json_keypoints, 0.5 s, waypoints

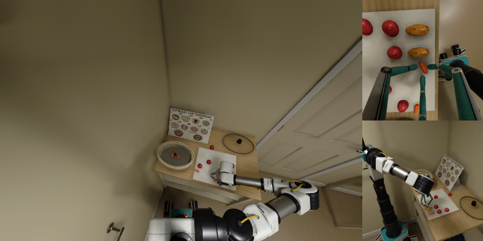R 320 -300 45, 0 0 -100, -68 74 0, 31, tips 0 -22 200, 19 11 200, -19 11 200. Base. Camera 48 -11 1195, 61 0 -79, 0 -100 -1
{"arm": {"points": [320.2, -299.3, 164.8, 337.6, -318.5, 44.8, 302.9, -280.6, 44.7], "thumb": [0.0, -22.3, 199.9], "index": [18.7, 11.0, 199.5], "middle": [-19.0, 11.4, 199.6]}, "base": [0.0, 0.0, 0.000]}

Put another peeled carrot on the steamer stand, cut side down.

{"arm": {"points": [321.3, -297.6, 143.8, 342.4, -320.6, 23.9, 300.5, -275.0, 23.8], "thumb": [0.0, -27.3, 199.9], "index": [23.7, 14.0, 199.5], "middle": [-24.0, 13.4, 199.6]}, "base": [0.1, 0.0, 0.000]}
